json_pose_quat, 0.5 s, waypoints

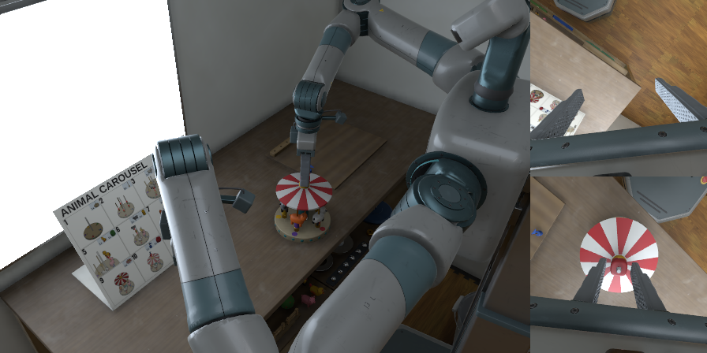R 459 -94 947, 0 0 -100, -38 92 0, 44. L 384 481 1154, 0 0 -100, -55 83 0, 128. Base. Camera 19 877 1818, 39 -67 -63, -86 -50 -1
{"right": {"position": [0.459, -0.094, 0.947], "rotation": [0.000, 0.196, -0.981, 0.000], "gripper": 0.044}, "left": {"position": [0.384, 0.481, 1.154], "rotation": [0.001, -0.288, 0.958, -0.001], "gripper": 0.128}, "base": [0.000, 0.000, 0.000]}

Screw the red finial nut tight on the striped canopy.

{"right": {"rotation": [0.001, 0.174, -0.985, 0.000], "gripper": 0.019}}
